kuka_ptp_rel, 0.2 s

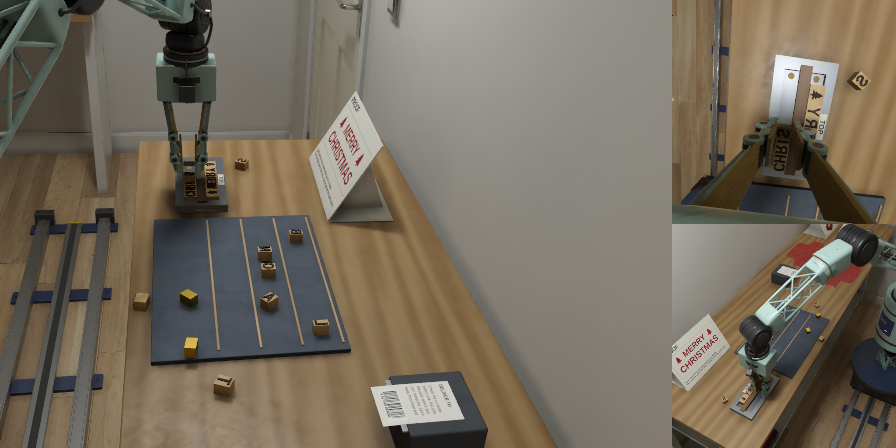R joints -17 56 61 0 64 -23, 989 293 58, 0 0 -100, 64 -76 0, 24. Torso joints 6. Base. Camera -185 -690 820, 77 40 -51, 50 -86 7

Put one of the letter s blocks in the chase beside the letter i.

PTP_REL {A1 0.17, A2 -0.07, A3 0.44, A4 0.00, A5 -0.36, A6 -0.17}
GRIP(14.7)
